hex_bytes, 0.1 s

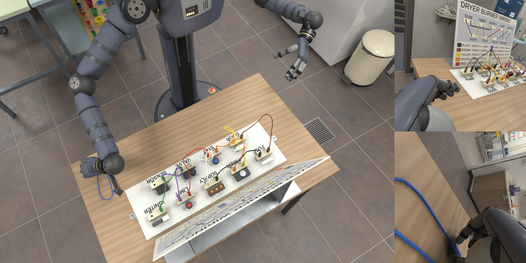R -455 1117 426, -18 84 51, -95 -1 -31, 8, tips 14 31 124, 15 64 126, 6 43 74, -10 40 66, -22 39 60. L 310 990 811, -76 59 -27, -27 9 96, 96, tips 15 12 123, 21 -106 124, 4 -106 125, -13 -107 122, -28 -104 102. Camera 1131, -4 89 46, 100 4 0

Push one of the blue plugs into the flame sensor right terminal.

800800800800800800ED47FF8208007FF7DB800800800800800800800800800800800800800800800800000800800800800800800800800800800800800800800800
